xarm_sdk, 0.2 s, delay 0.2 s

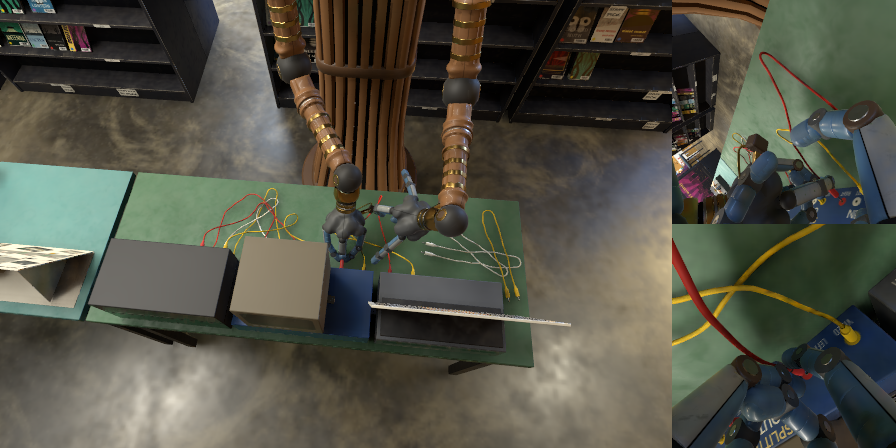R 666 -15 840, 54 -1 -84, 84 -1 54, 0, tips 0 16 155, 10 0 179, 0 -24 111, -10 0 178. L 547 114 918, -37 -52 -77, 4 82 -58, 26, tips 0 22 163, 146 0 157, 0 -23 163, -144 0 159. Base. Camera 1102 41 2061, -41 -7 -91, -10 99 -3
right.set_servo_cartesian([666.0, -15.3, 839.6, 147.2, 0.1, 89.0])
right.set_gripper_position(0)
right.move_thumb(0.0, 16.3, 155.4)
right.move_index(10.1, 0.1, 178.6)
right.move_middle(-0.1, -24.0, 111.1)
right.move_ring(-9.7, 0.3, 178.2)
left.set_servo_cartesian([547.3, 113.7, 918.0, -143.0, -16.1, 165.2])
left.set_gripper_position(112)
left.move_thumb(0.0, 22.4, 162.7)
left.move_index(146.3, 0.2, 156.9)
left.move_middle(0.1, -23.0, 163.0)
left.move_ring(-144.1, -0.2, 159.3)
base.move(0.0, 0.0, 0.0)

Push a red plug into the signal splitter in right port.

right.set_servo_cartesian([672.1, -15.9, 840.6, 147.2, 0.1, 89.0])
right.move_thumb(0.0, 18.8, 152.5)
right.move_index(-5.3, 0.7, 169.1)
right.move_middle(-0.1, -25.7, 113.1)
right.move_ring(5.8, -0.1, 168.6)
left.set_gripper_position(114)
left.move_index(147.2, 0.2, 156.6)
left.move_middle(0.0, -23.2, 163.0)
left.move_ring(-146.7, -0.2, 156.8)
